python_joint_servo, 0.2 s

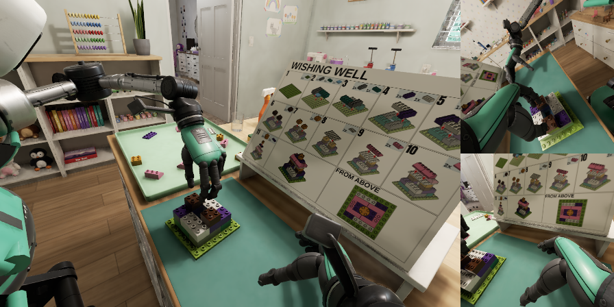R joints 92 108 -85 125 -52 33 -172, 462 -292 63, 0 70 -72, 100 0 0, 96, tips 15 -12 123, 21 106 124, 4 106 125, -13 107 122, -28 104 102. L joints 116 29 -89 106 113 -58 -18, 433 -78 101, -9 0 -100, 5 100 -1, 41, tips 15 -19 124, 24 -75 126, 6 -75 125, -10 -40 66, -21 -39 59. Torso joints 106. Camera 222 -382 393, 63 62 -48, 72 -70 4
right.servo_j([1.610, 1.880, -1.483, 2.183, -0.906, 0.570, -3.003])
right.gripper.move(0.096)
right.move_thumb(0.015, -0.012, 0.123)
right.move_index(0.021, 0.106, 0.124)
right.move_middle(0.004, 0.106, 0.125)
right.move_ring(-0.013, 0.107, 0.122)
right.move_little(-0.028, 0.104, 0.102)
left.servo_j([2.021, 0.513, -1.549, 1.853, 1.970, -1.017, -0.316])
left.gripper.move(0.041)
left.move_thumb(0.015, -0.019, 0.124)
left.move_index(0.024, -0.075, 0.126)
left.move_middle(0.006, -0.075, 0.125)
left.move_ring(-0.010, -0.040, 0.066)
left.move_little(-0.021, -0.039, 0.059)
torso.move(0.106)

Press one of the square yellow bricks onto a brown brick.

right.servo_j([1.616, 1.888, -1.471, 2.189, -0.905, 0.578, -2.996])
left.servo_j([2.036, 0.665, -1.544, 1.945, 2.011, -1.054, -0.418])
left.move_little(-0.021, -0.038, 0.059)
torso.move(0.103)
